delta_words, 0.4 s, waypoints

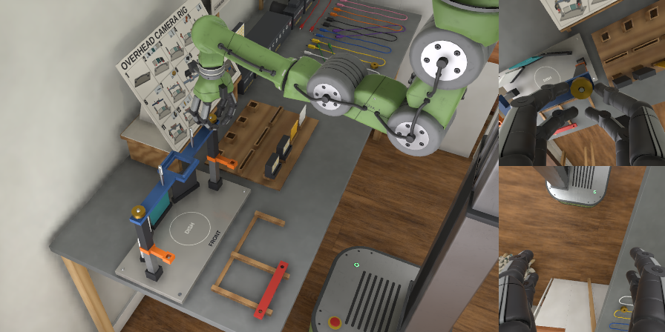R 566 942 1193, 0 100 0, -96 0 26, 126, tips 18 -74 147, 18 74 147, -18 74 147, -18 -74 147. L -83 852 944, 0 100 0, 77 0 63, 33, tips 19 24 147, 18 -25 147, -18 -12 143, -18 12 143. Base. Camera 1133, 0 73 68, 100 0 0

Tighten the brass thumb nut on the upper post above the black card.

R right 0 tipaway 0m500500500r500500500 L right 5 up 2 away 11 ccw 43 open 11t500507499i500495499m500484503r500517504 B500500500
